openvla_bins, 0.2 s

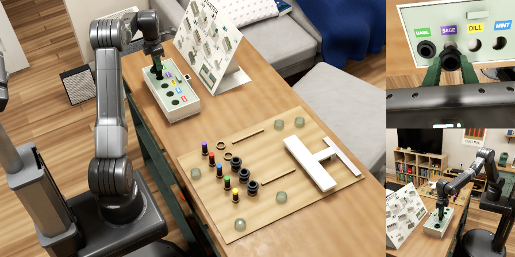R -150 -265 1963, 9 66 75, 42 66 -63, 32. Base. Camera 1432, -8 -66 -75

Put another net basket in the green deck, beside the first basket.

128 130 132 128 128 128 51 128 128 128
